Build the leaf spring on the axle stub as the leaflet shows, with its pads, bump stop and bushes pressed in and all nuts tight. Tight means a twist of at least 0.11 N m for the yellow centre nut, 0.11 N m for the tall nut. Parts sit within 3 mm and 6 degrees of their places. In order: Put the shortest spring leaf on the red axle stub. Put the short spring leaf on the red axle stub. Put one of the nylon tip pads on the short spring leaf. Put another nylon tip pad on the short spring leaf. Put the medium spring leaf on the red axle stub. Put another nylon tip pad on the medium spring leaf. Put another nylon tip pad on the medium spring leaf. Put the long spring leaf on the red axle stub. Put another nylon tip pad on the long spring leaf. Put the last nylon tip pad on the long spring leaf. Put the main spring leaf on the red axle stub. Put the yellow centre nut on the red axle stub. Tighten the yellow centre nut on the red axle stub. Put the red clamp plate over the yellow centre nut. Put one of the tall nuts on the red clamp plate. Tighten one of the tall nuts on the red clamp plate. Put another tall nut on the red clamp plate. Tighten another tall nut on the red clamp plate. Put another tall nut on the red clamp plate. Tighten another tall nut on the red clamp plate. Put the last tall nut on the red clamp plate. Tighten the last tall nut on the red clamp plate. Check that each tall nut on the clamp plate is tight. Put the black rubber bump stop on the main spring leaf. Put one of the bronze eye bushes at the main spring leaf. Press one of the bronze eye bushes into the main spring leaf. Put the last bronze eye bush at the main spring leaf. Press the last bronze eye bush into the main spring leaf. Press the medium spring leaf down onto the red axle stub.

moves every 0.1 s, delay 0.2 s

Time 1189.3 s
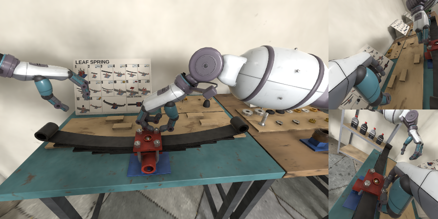C531 R489569333493600500400493505005t524539633i526576635m509554593e626536303 L412552356519597518431526432057t521481653i530403655m506404655e329521232 E496531

Rt500500499i500497499
Rt501507496i502491495m500500497
Rt502513493i503484492m500499496
Rt502515493i503483491
R501500500500502500500t502516494i503483492m500500496
R501500500500507500500m500500496
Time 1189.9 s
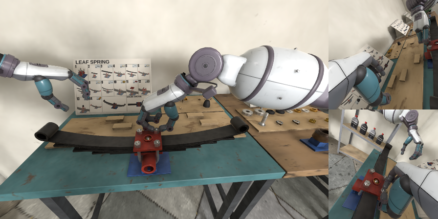C531 R489569333493600500400493505002t524541632i527573635m509554589e626535303 L412552356519597518431526432057t521481653i530403655m506404655e329521232 E496531

R501500499500512500500t502516493m500500496
R501500499500513500500i503484491m500500496e507491494
R501500499500513500500
R501500499500513501500m500500496
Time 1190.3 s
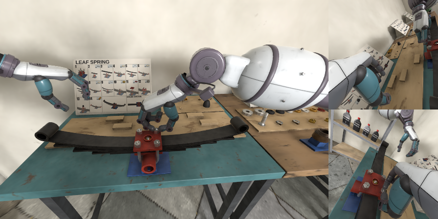C531 R489569333494600501402494517001t523542632i527573635m509553585e627534302 L412552356519596518431526432057t521481653i530403655m506404655e329521232 E496531

R501500499500513501500
R501500500500513500500
R501499500500514500500m500502498
R501499499501514500500e502492498
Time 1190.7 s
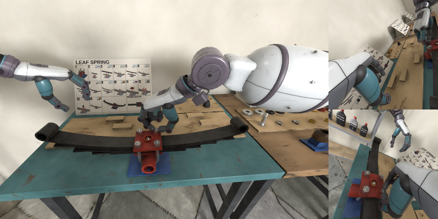C531 R489569332493600502407493535001t521542632i527573635m509554580e628531300 L412553356519596518431526432057t521481653i530403655m506404655e329521232 E496531

R501499499501513500500
R501500499500513500500
R501500499500511500500
R501500499
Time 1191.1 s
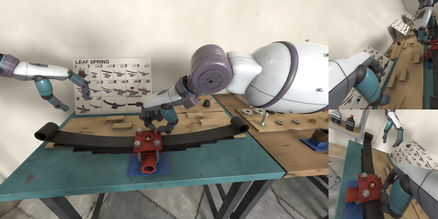C531 R489569332494600503415493552002t520542633i527573635m509556579e628528300 L412552356519597518431526432057t521481653i530403655m506404655e329521232 E496531

Rt508516492
hold
hold
hold
hold
hold
Rt509516492
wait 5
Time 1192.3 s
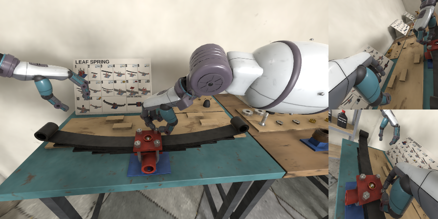C531 R490569332495600504418494558002t520542633i527573635m509556579e628527300 L412552356519597518431526432057t521481653i530403655m506404655e329521232 E496531

hold
Rt510517491
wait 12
Rt511517491i503485492
hold
Rt508513493i502488494
Rt502505498i500496498
Rt498500500i499500500
Rt499499500i499501500
